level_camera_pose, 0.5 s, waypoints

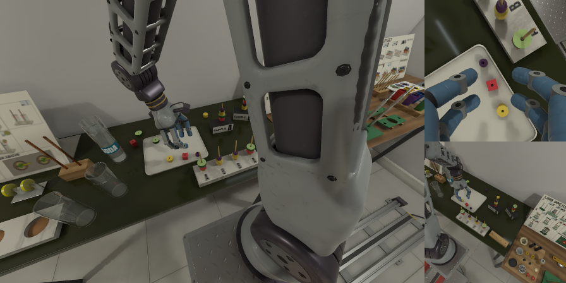R -107 383 351, 33 94 -5, -16 0 -99, 40, tips 18 -28 147, 18 28 147, -18 28 147, -18 -28 146. Base. Head -21 48. Camera 519, 0 75 66, 100 0 0
R473596338533594495484500401040t500500500i500500500m500500500r500500500 B500500500 E500500

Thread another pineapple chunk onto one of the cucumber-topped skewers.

R459611337534594504511500401041i500501500
